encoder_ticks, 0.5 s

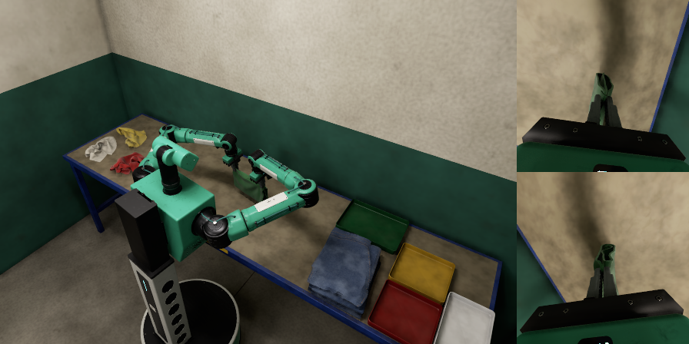R joints 103 29 -99 109 88 -82 -7, 558 -74 200, 19 -1 -98, -98 6 -19, 4. L joints 89 39 -83 111 81 -92 -22, 571 139 197, 18 -1 -98, 98 -5 18, 9. Torso joints 607. Base. Camera -557 -1011 1470, 59 51 -63, 65 -76 0
3221,2381,917,3292,3055,1115,1971,4,3058,2489,1105,3308,2973,998,1803,9,607,0,0,2048

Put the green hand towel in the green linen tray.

3228,2377,925,3258,3084,1103,1938,0,3068,2478,1113,3273,2994,985,1779,5,607,0,0,2048
